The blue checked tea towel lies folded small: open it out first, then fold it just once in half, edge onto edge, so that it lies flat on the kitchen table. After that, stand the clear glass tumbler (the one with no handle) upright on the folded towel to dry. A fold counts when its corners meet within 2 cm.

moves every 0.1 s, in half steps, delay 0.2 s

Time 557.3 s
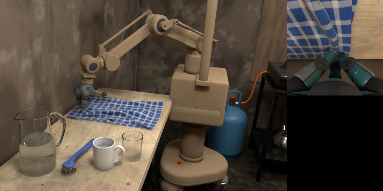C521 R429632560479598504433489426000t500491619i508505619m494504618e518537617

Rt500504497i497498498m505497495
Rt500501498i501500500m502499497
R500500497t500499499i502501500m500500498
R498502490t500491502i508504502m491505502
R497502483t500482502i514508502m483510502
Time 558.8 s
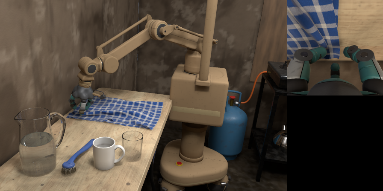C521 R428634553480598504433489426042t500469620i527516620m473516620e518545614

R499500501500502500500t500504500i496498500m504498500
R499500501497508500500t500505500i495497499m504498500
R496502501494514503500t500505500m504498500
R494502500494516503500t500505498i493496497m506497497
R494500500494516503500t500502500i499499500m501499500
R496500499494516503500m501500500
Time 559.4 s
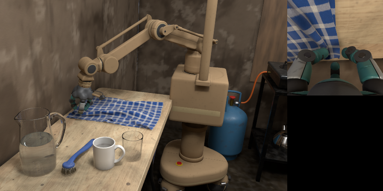C521 R427635553479598503428486432031t500474620i522513619m477513619e518545614

R497500500494516503500
R497502500494516503500
R494502500493516502500
R494500500493516502500
R494500500494516503500
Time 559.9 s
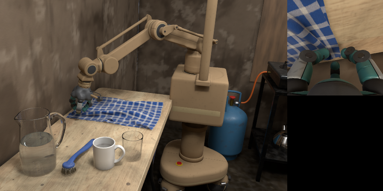C521 R426635552477597502420482443030t500475620i522513620m478513619e517545614

R496502501493516504500
R496502501493516504500
R496500501494516503500
R496500499494516503500
R496502499494514503500
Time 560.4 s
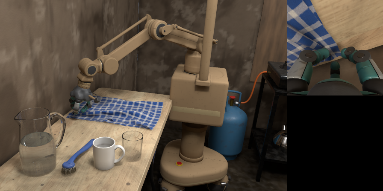C521 R425636553474597499413477457030t500475620i522513620m478513619e517545614

R496502499494514503500
R494500500493516502500
R496500501493516502500
R496502501494516503500
R496502499494516503500
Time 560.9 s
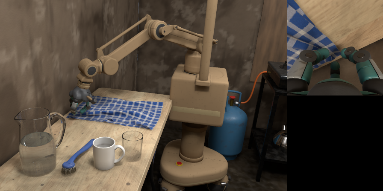C521 R423636552472596498408473472030t500475620i522513620m478513619e517545615

R496500499494516503500
R496500499494516503500
R497500500494516503500
R496502499494514503500
R494502500494514503500
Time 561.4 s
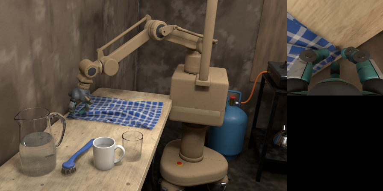C521 R422637552469595497406469487030t500475620i522513620m478513619e517545614

R494502500494516503500
R496500501493516502500
R497500500493516502500
R496500501494516503500
R496502499494516503500
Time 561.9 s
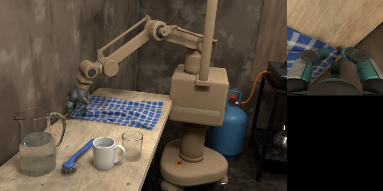C521 R421637552467594496405467501030t500475620i522513620m478513619e517546614

R496502499494516503500
R494502500494516503500
R494500500494514503500
R496500501494514503500
R497500500494514503500
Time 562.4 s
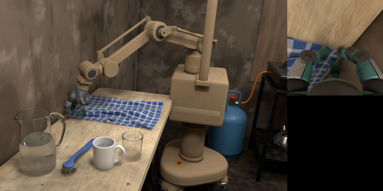C521 R419638552464593496408465518030t500475620i522513620m478513619e517547614

R497500500496512501500
hold
hold
hold
R494508500
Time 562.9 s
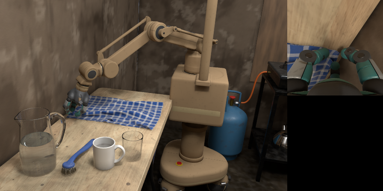C521 R418638552463593497410465526030t500475620i522513620m478513619e516547614

R489516503
R487518502
R492516500
R497514500
R499512501
R500506500
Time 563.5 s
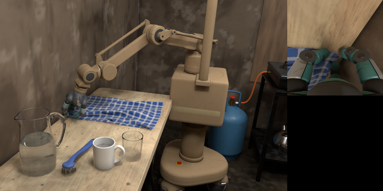C521 R416642552463593497410465526030t500475620i522513620m478513619e515553614

Rt500498500
R500504500t500497501
hold
R499502501t500496502
R494502503
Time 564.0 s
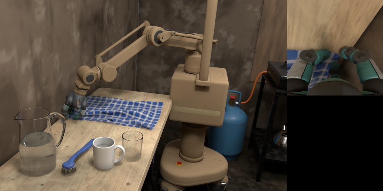C521 R416643552463593497410465526029t500477618i522513620m478513619e515553614

R493502504t500495502
R490504504
R489504506t500495502
R489504506
R489504506
Rt500496502
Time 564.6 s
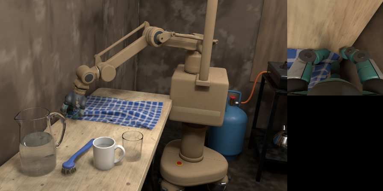C521 R415643553463593497410465526030t500475619i522513620m478513619e514554614

R494504503
hold
Rt500496502
hold
R497496500t500496503
R499486501
R504480499t500498502
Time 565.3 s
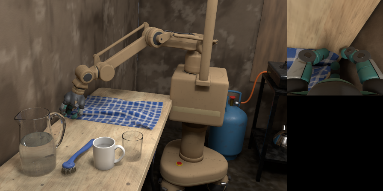C521 R413643553463593496410465526030t500474619i522513620m478513619e514555615

R511478497t500501500
R518480495t500503498
R521486495t500503498
R515492496
Rt500501499
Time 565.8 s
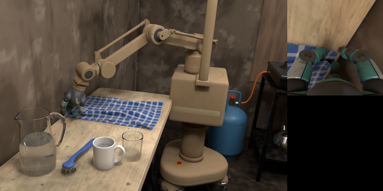C521 R416638553463593497410465526031t500473621i522513620m478513619e516549615

hold
hold
R497502494497500503500t500504500i497498500m503499500
R494506489496498504500t500505500i495497500m504498500
R491510486494498506500t500505500i495497502
